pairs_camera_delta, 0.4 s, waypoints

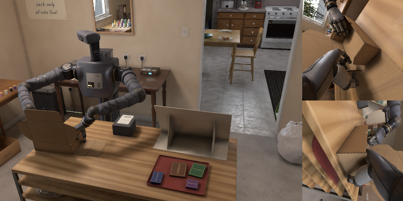R -659 244 1665, 1 97 -24, 99 -5 -15, 31, tips 15 24 124, 21 69 125, 4 70 125, -13 70 121, -28 73 110. L -431 253 1595, -4 99 11, 98 6 -18, 18, tips 17 -25 106, 17 -72 107, 6 -43 69, -10 -41 60, -22 -40 54. Base. Camera 945, -3 -90 -43

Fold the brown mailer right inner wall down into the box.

R: position x=-2 y=+15 z=+6 rotation rx=-1.5 ry=-0.5 rz=+0.5 grip=-1 thumb thumb_x=+0 thumb_y=+0 thumb_z=+0 index index_x=+0 index_y=+0 index_z=+0 middle middle_x=+0 middle_y=+0 middle_z=+0 ring ring_x=+0 ring_y=+0 ring_z=+0 little little_x=+0 little_y=+0 little_z=+0 | L: position x=-3 y=+5 z=-7 rotation rx=+0.0 ry=+0.0 rz=-0.1 grip=+6 thumb thumb_x=-1 thumb_y=+4 thumb_z=+0 index index_x=+0 index_y=-2 index_z=+0 middle middle_x=+0 middle_y=+0 middle_z=+5 ring ring_x=+0 ring_y=+1 ring_z=+6 little little_x=+1 little_y=+1 little_z=+5 | base forward=+0 left=+0 turn_left=+0.0
